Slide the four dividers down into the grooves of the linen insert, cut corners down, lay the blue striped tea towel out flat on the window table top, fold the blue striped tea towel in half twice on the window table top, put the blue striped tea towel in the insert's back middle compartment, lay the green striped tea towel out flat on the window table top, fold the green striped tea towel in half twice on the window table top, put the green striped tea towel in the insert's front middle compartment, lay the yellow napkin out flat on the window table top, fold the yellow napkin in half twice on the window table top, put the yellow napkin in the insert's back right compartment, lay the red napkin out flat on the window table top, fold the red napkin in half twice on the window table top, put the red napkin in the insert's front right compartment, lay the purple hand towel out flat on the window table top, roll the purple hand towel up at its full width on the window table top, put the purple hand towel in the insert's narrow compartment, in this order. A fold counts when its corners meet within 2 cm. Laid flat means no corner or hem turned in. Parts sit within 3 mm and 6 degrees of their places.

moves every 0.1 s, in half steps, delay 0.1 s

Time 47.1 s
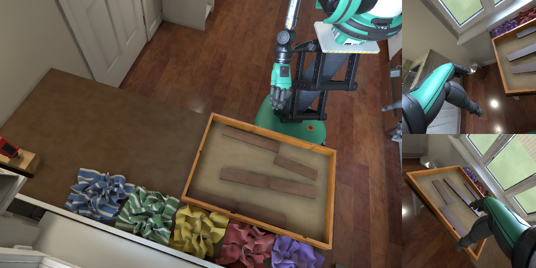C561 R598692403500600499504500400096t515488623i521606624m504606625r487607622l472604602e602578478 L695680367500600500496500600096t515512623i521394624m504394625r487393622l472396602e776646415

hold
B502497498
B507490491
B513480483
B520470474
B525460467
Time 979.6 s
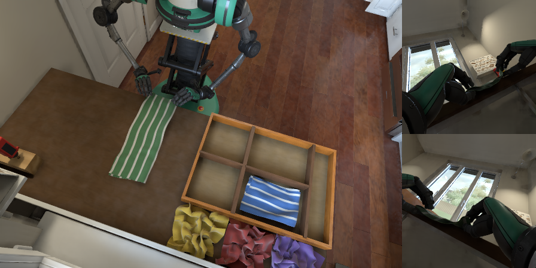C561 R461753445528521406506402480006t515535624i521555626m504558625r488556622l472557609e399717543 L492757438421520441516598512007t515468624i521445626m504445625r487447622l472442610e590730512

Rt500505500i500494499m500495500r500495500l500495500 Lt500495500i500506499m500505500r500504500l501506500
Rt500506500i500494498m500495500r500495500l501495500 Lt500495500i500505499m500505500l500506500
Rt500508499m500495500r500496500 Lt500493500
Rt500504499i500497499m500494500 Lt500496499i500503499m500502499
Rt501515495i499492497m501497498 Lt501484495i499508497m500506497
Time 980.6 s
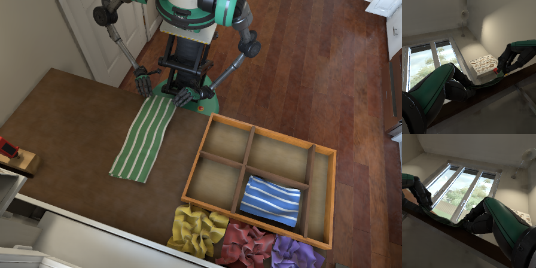C561 R461753445528521406506402480000t515539626i522550626m504551626r488547622l473549609e399717543 L492756438421520441516598512000t515464626i521451625m505450626r487453622l472451610e590730512

hold
Lt504467485
Rt504534485
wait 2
R499492498502500499500t504534485 L499492498502498499500
R498482493505498497500i497481491 L498480493504498499500
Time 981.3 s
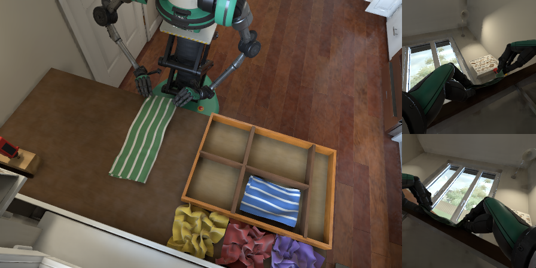C561 R461753445528521406506402480000t515539626i522550626m502549626r488547622l473549609e399717543 L492756438421520441516598512000t515464625i520451625m505451626r487453622l472451610e590730512

R495472488507498498500m502492495 L497468489507498498500
R494464486509498496500 L496460486509498496500
R501500502500500500500 L499502502500500500500
hold
L503516505
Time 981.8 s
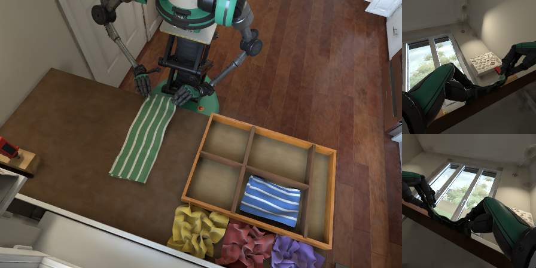C561 R460751444529522407505403478000t514541625i521553626m503549625r488547622l473549609e397716544 L492752436423524441518597516000t515464625i520451625m505451626r487453622l472451610e592729513

hold
L500500500
hold
B501500500
B504500500
B506500500
B508500500
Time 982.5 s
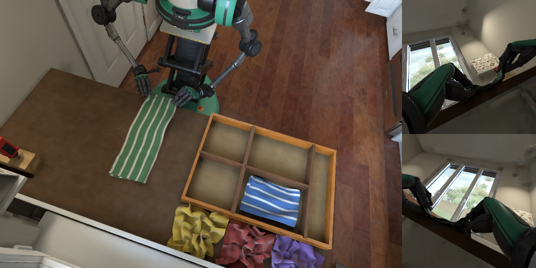C561 R460750443529522407505403478000t514541625i521553626m503549625r488547622l473549609e397716543 L492753436422522441517597514000t515464625i520451625m505451626r487453622l472452610e591729512

B509500500
B509500500
Li499518492 B507500500
hold
B502500500
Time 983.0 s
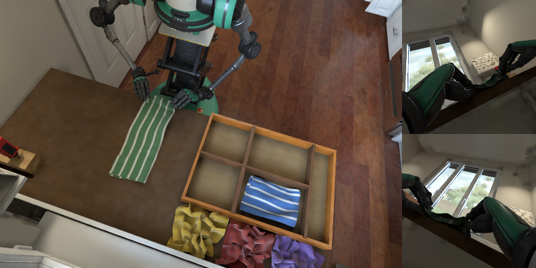C561 R459751439529523407505403478000t514541625i521553626m503549625r488547622l473549609e396716539 L490753432422522441517597515000t515464625i520450625m505451626r487453622l472451610e590729509

hold
B502500499
B503500499
B504500500
B504501500
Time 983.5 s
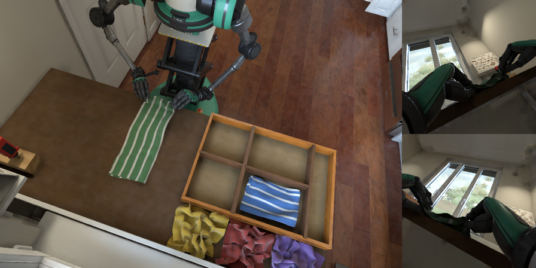C561 R459750438529522407505403478000t514541625i521553626m503549625r488547622l473549609e396716538 L490753431422522441517597514000t515464625i521451625m505451626r487453622l472451610e590729507

B505501500
B505500500
B505500500
B505500500
B505500500
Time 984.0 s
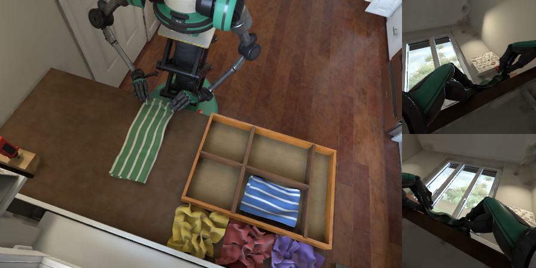C561 R458750436529522407505403478000t514541625i521553626m503549625r488547622l473549609e395716536 L489753429422523441517597515000t515464625i521450625m505451626r487453622l472451610e590729505

B504500500
B503500500
hold
hold
hold
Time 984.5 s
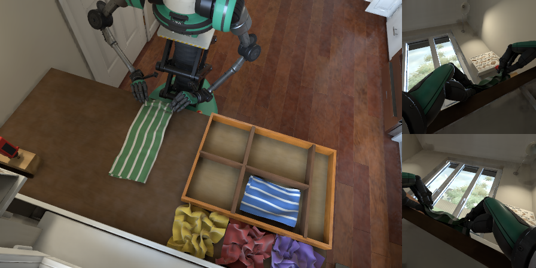C561 R458750434529522407505403478000t514541625i521553626m503549625r488547622l473549609e394716534 L489753428422523441517597515000t515464625i521450625m505451626r487453622l472452610e589729504

L500500500500500500500
hold
hold
hold
hold
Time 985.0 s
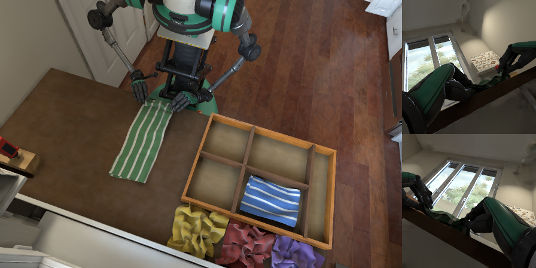C561 R457750434529522407505403478000t514541625i521553626m503549625r488547622l473549609e394716534 L489753428422523441518597516000t515464625i521450625m505451626r487453622l472452610e589728504

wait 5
L500500500
hold
hold
hold
hold
R500498500 L500498500
R500494500 L500494500502500501500
R498490499502500499500 L499490498502500499500t503468486
R498488499504498499500 L499486498502500499500t502476491i499513495m500508496
R498488499 L501486498502498499500t501482494i499510496m500506497
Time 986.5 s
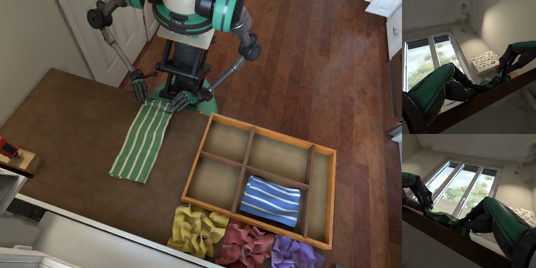C561 R457749434529523407505403477000t514541625i521553626m503549625r488547622l473549609e394715534 L489751427422524442518597516000t515464625i521450625m505451626r487453622l472452610e590728504

R499488498502500499500 L501486498
R501488498502500499500 L501486498502498499500t501481494
R501488498502500499500 L501488498
R499488498502500499500 L500488500502500499500
R499488498504498499500 L500488500504500499500
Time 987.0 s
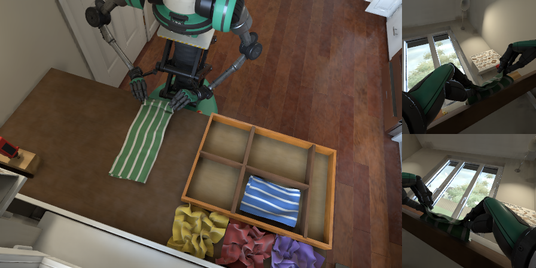C561 R457746433530525408504403475000t514541625i521553626m503549625r488547622l473549609e392713535 L489748427424526441519596519000t515465626i521451625m504451627r487453622l472452610e591727506

R499488498504498499500 L500486500
R499488498 L501488498502500499500
R501488498502500499500 L499488496502498499500
R499488498504500499500 L499488496504498499500
R499488498504500499500 L499486498
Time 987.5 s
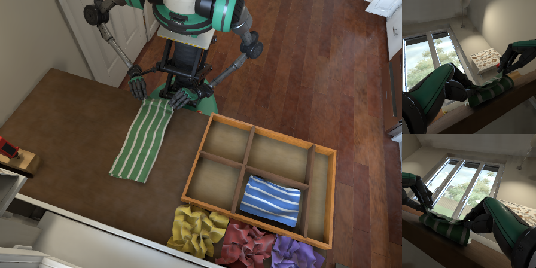C561 R457743433531529409503404471000t514541625i521553626m503549625r488547622l473549609e390711536 L489745426424529442520595522000t515465626i521451625m504451627r487453622l472452610e592726507

R499488496502500499500 L501486498502500499500
R499490496503500497500 L499488496504500499500
R499490496505498497500 L500490494504500499500
R499488496 L499490496504500499500
R497488495504500499500 L499488496502498499500
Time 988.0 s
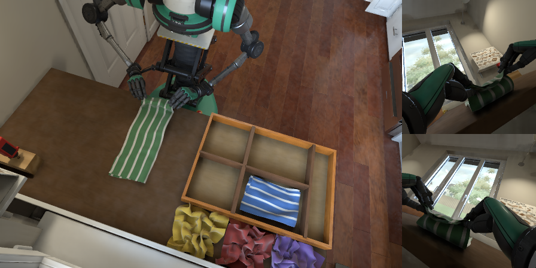C561 R457741432532531411502405468000t514541625i521553626m503549625r488547622l473549609e389710536 L489742425424532443521595525000t515465626i521451625m504451627r487453622l472452610e593726507

R497490495504500499500 L497488495504498499500
R497490495504500499500 L498488493504500499500
R498490493504500499500 L498488493505500497500
R498490493505500497500 L500490494
R498490493505500497500 L500490494504500499500
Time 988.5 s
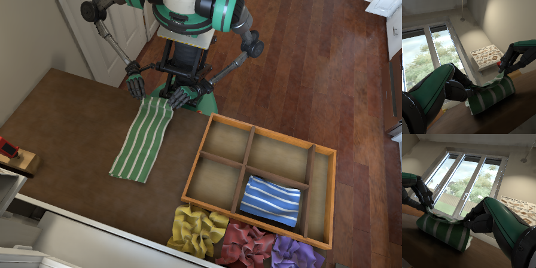C561 R456738430532534412501407464000t514541625i521553626m503549625r488547622l473549609e388708536 L488739424425535443522593529000t515465626i521451625m504451626r487453622l472452610e593726508

R498490493504500499500 L498488493504500499500
R498490493504500499500 L496488491504500499500
R498490493504500499500 L496490491505500497500
R498490493505500497500 L498490491505500497500
R498490493504500499500 L498490493504500499500
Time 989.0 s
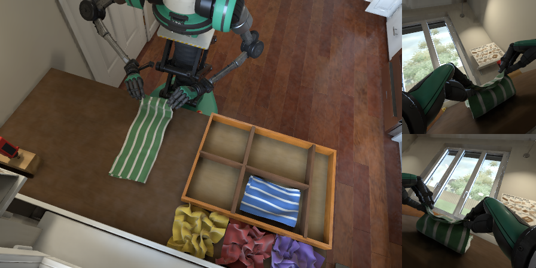C561 R456736428533537413500408460000t514541625i521553626m503549625r488547622l473549609e387707536 L487737422426538445523592533000t515465626i521451625m504451626r487453622l472451610e593726507

R498490493504500499500 L498490493504500499500
R498490493504500499500 L498490491504500499500
R498492493505500497500 L498490491505500497500
R496492491505500497500 L498490491505500497500
R496490491504500499500 L498490493504498499500
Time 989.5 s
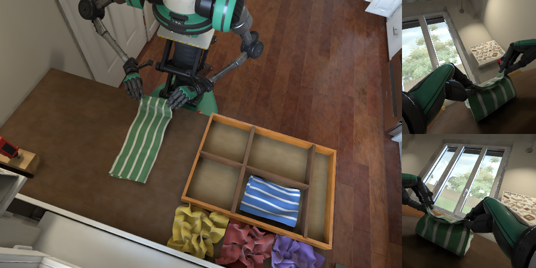C561 R455734427534541415498410456000t514541625i521553626m503549625r488547622l473549609e386705536 L487735420426542447525590536000t515465626i521451625m504451626r487453622l472451610e592726506

R496490493504500499500 L498490493504500499500
R496490493504500499500 L496490493504500499500
R498492493505500497500 L496490491505500497500
R498492491505500497500 L498492491507500498500
R496490491504500499500 L498492491
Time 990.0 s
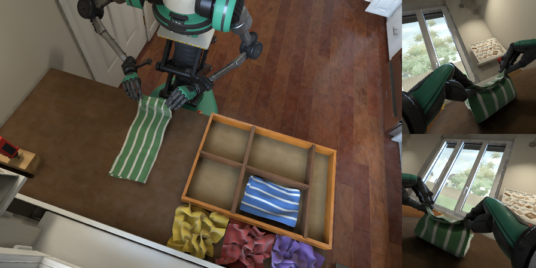C561 R454732425535544417497412452000t514541625i521553626m503549625r488547622l473549609e386704536 L486733417427545448526588540000t515465626i521451625m504451626r487453622l472452610e591727506

R496490491504500499500 L498490491504500499500
R498492493505500497500 L498490491505500497500
R498492493505500497500 L498490491504500499500
R498492491506500500500 L496492493504500499500
R498490491506500500500 L496492493505500497500
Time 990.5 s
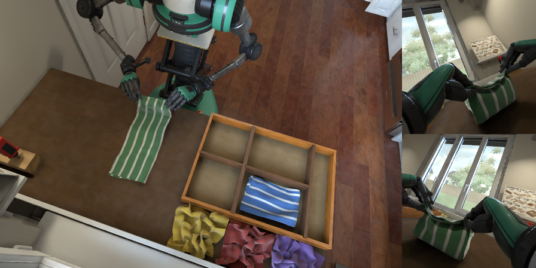C561 R454730422535547419496414449000t514541625i521553626m503549625r488547622l473549609e385703535 L486731415428548451527586544000t515465626i521451625m504451626r487453622l472452610e591728504

R498490493504500499500 L498490491505500497500
R498490493505500497500 L498490491504500499500
R498492491 L498490491504500499500
R498492491504500499500 L498490491504498499500
R496492493504500499500 L498490491505498497500
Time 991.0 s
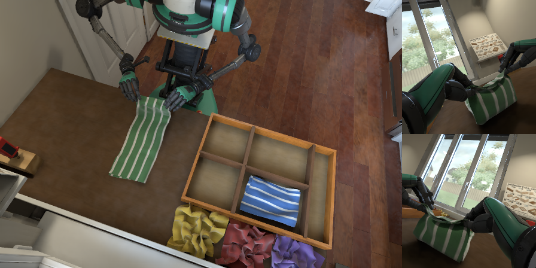C561 R453728420536550421495417445000t514541625i521553626m503549625r488547622l473549609e385703534 L485728413429552453528583548000t515465626i521451625m504451626r487453622l472452610e588729503

R496488493505500497500 L498490493505500497500
R498490493505500497500 L498490493506500500500
R498490493506500500500 L498492493506500500500
R498490493506500500500 L498490491504500499500
R496490493504500499500 L498490491503500497500
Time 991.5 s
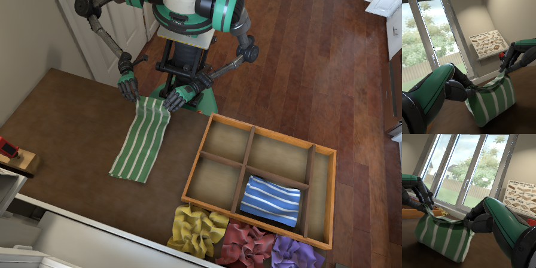C561 R452726418536553424494420441000t514541625i521553626m503549625r488547622l473549609e384702534 L484726411429555455529580552000t515465626i521451625m504451626r487453622l472452610e587730502

R498492493505500497500 L498490491505500497500
R498490493 L498490491505500497500
R498490491504500499500 L498490491504500499500
R496492491504500499500 L498490491504500499500
R496492493505500497500 L498490491504500499500
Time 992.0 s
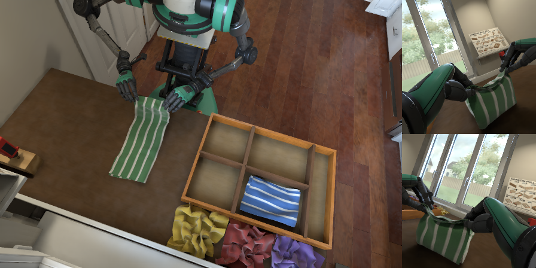C561 R452724416537556426493422438000t514541625i521553626m503549625r488547622l473549609e383700532 L484724409430558457530578555000t515465626i521451625m504451626r487453622l472452610e585731499

R496492493505500497500 L496490491504500499500
R498492493504500499500 L496490493505500497500
R498492491504500499500 L498490493507500498500
R498490491504500499500 L498488491
R498490491504500499500 L498490491504500499500
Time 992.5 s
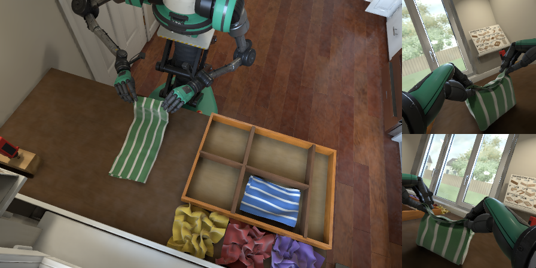C561 R451722414538558428491425435000t514541625i521553626m503549625r488547622l473549609e382699531 L483722407431560460531574559000t515465626i521451625m504451626r487453622l472452610e583732497

R498492493504500499500 L500494494
R499496496 L499494496502500499500
R500498500502500499500
hold
hold
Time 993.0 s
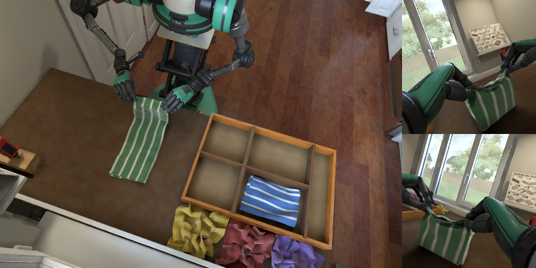C561 R451721413539560430491427432000t514541625i521553626m503549625r488547622l473549609e382697529 L483720405431562462532573560000t515465626i521451625m504451626r487453622l472452610e582733495

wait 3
B502500500
B509500500
B517500500
B525500499
B532500499
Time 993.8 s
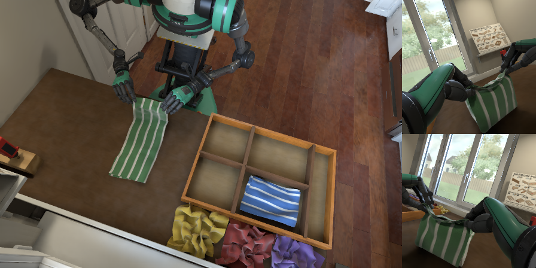C561 R450720411539560430491427433000t514541625i521553626m503549625r488547622l473549609e380697526 L482720403431562461532573560000t515465626i521451625m504451626r487453622l472452610e581733492

B537500499
B540500499
B540500499
B539500499
B535500499
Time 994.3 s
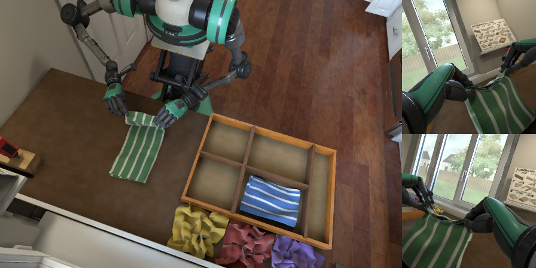C561 R443721392539560430490427432000t514541625i521553626m503549625r488547622l473549609e375697508 L475720384431562462532573560000t515465626i521451625m504451626r487453622l472451610e575733473

B530500499
B523500500
B514500500
hold
hold
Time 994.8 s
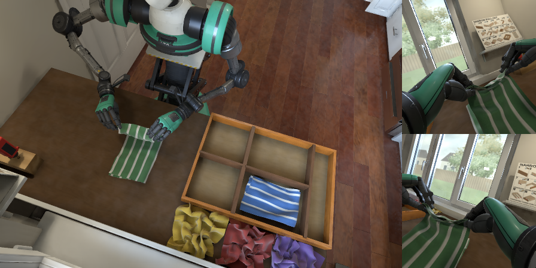C561 R439721379539560430490427432000t514541625i521553626m503549625r488547622l473549609e370697496 L471721371431562462533573560000t515465626i521451625m504451626r487453622l472451610e570733460

hold
hold
hold
hold
hold
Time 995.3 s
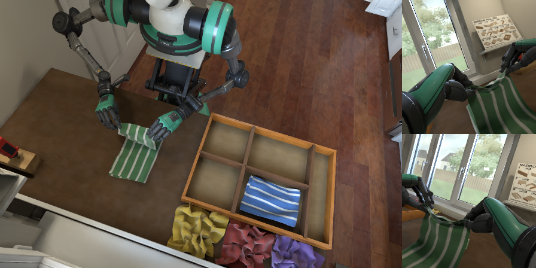C561 R439721379539560430490427432000t514541625i521553626m503549625r488547622l473549609e370697496 L471721371431562462532573560000t515465626i521451625m504451626r487453622l472451610e570733460

hold
hold
hold
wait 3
R499502496504500499500 L499502496504500499500
R499504489507500498500 L499504489507500498500
